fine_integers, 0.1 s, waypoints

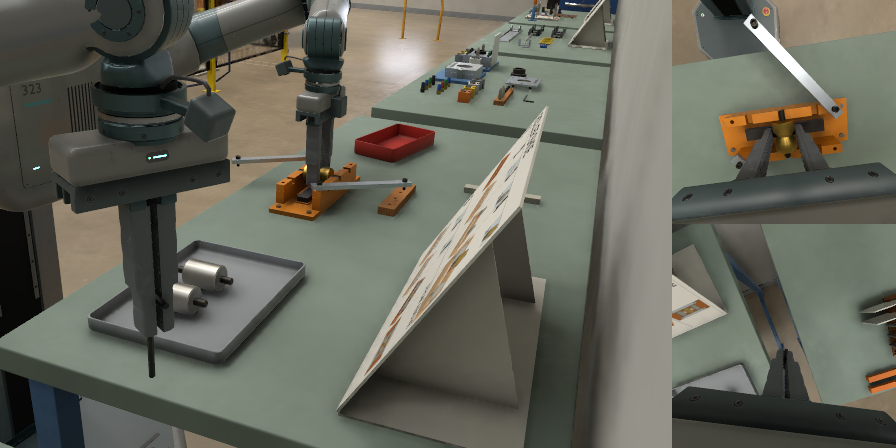R 693 -419 156, 0 0 -100, -39 -92 0, 4. L 479 286 40, 0 0 -100, -10 99 0, 42. Base. Camera 1052 -806 467, -40 83 -39, 89 45 5
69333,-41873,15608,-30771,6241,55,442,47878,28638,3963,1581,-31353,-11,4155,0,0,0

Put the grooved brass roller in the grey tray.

69328,-41852,15631,-30778,6186,48,0,47893,28647,3970,1640,-31366,-1,155,-13,11,0
